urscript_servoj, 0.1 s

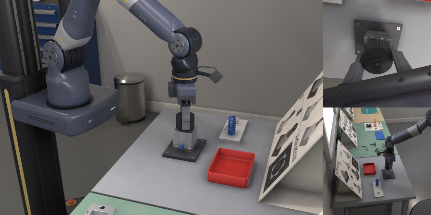R joints 5 39 83 0 58 142, 536 -41 943, 0 0 -100, 54 -84 0, 52. Torso joints 511. Base. Camera 1002 -923 1423, -48 78 -40, 86 52 -2
servoj([0.0854, 0.6805, 1.4416, -0.0021, 1.0161, 2.4845])
rq_move(135)
set_torso([0.511])
set_base([0.000, 0.000, 0.0000])

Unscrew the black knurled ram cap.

servoj([0.0842, 0.6837, 1.4383, -0.0027, 1.0171, 2.4860])
rq_move(158)
set_base([0.000, 0.000, -0.0001])
